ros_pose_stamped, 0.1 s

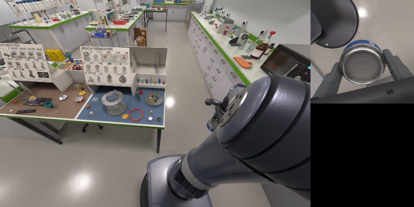R 259 -202 258, 0 0 -100, 94 -34 0, 71. Base. Head -6 49. Camera 17 146 751, 65 -7 -75, -11 -99 0
pose: {position: {x: 0.2594, y: -0.2019, z: 0.2576}, orientation: {x: 0.819, y: 0.573, z: -0.001, w: 0.000}}
gripper: {position: 0.0715}
base: {forward: 0.0000, left: 0.0000, turn_left: 0.000}
head: {pan: -0.106, tilt: 0.855}

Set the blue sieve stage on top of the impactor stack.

pose: {position: {x: 0.2598, y: -0.2022, z: 0.2581}, orientation: {x: 0.819, y: 0.573, z: -0.002, w: 0.000}}
gripper: {position: 0.0642}
base: {forward: 0.0021, left: 0.0339, turn_left: -0.081}
